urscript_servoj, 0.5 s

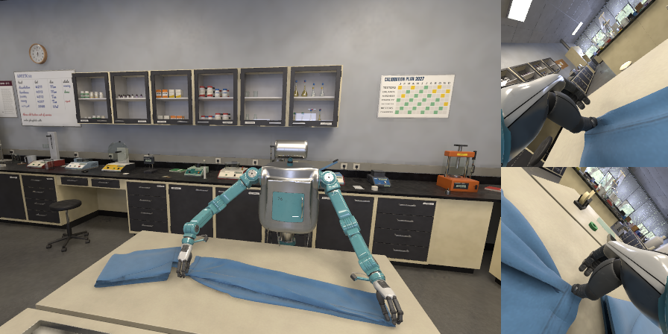R joints 35 46 -23 61 59 -40 -12, 584 -489 37, 13 0 -99, 99 1 13, 30, tips 15 24 124, 21 69 125, 4 69 125. L joints 38 24 -15 51 -14 -18 45, 682 430 37, 49 15 -86, -82 -25 -51, 30, tips 15 -24 124, 21 -69 125, 4 -69 125. Torso joints 342. Base. Camera 1572 31 778, -97 -19 -18, -19 98 1
servoj([0.6126, 0.8071, -0.3955, 1.0611, 1.0382, -0.6923, -0.2127]) # right
rq_move(176) # right
set_thumb([0.015, 0.024, 0.124]) # right
set_index([0.021, 0.069, 0.125]) # right
set_middle([0.004, 0.069, 0.125]) # right
servoj([0.6572, 0.4134, -0.2535, 0.8916, -0.2454, -0.3140, 0.7908]) # left
rq_move(176) # left
set_thumb([0.015, -0.024, 0.124]) # left
set_index([0.021, -0.069, 0.125]) # left
set_middle([0.004, -0.069, 0.125]) # left
set_torso([0.342])
set_base([0.000, 0.000, 0.0000])

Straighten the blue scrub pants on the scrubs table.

servoj([0.5795, 0.8423, -0.3718, 1.1763, 0.9919, -0.7004, -0.1217]) # right
rq_move(175) # right
set_index([0.021, 0.070, 0.125]) # right
set_middle([0.004, 0.070, 0.125]) # right
servoj([0.6462, 0.4797, -0.3103, 1.0337, -0.1163, -0.4398, 0.7496]) # left
rq_move(177) # left
set_index([0.021, -0.070, 0.125]) # left
set_base([0.000, 0.000, -0.0001])
